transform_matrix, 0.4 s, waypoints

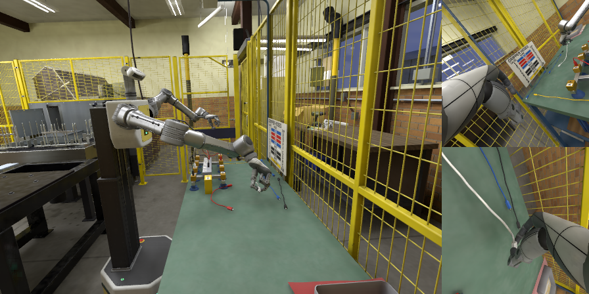R 749 -452 932, -21 -55 -80, 96 4 -28, 2, tips 17 37 122, 19 61 123, 7 49 67, -11 46 61. L 574 476 1111, 37 -31 -88, -67 56 -48, 13, tips 16 -30 122, 18 -71 123, 7 -47 81, -10 -44 71. Base. Camera 550 -1419 1369, 3 97 -22, 100 -4 -4
right matrix: -0.184 0.960 -0.211 0.749 0.831 0.038 -0.555 -0.452 -0.525 -0.278 -0.805 0.932; gripper: 0.002; thumb: 0.017 0.037 0.122; index: 0.019 0.061 0.123; middle: 0.007 0.049 0.067; ring: -0.011 0.046 0.061
left matrix: -0.640 -0.675 0.368 0.574 -0.769 0.559 -0.311 0.476 0.005 -0.482 -0.876 1.111; gripper: 0.013; thumb: 0.016 -0.030 0.122; index: 0.018 -0.071 0.123; middle: 0.007 -0.047 0.081; ring: -0.010 -0.044 0.071
base: 0.000 0.000 0.000

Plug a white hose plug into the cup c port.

right matrix: -0.338 0.885 -0.321 0.732 0.904 0.211 -0.371 -0.382 -0.261 -0.416 -0.871 0.952; gripper: 0.000; thumb: 0.018 0.049 0.117; index: 0.021 0.049 0.117
left matrix: -0.640 -0.675 0.367 0.574 -0.769 0.559 -0.311 0.476 0.005 -0.481 -0.877 1.111; thumb: 0.017 -0.030 0.122; ring: -0.011 -0.043 0.071
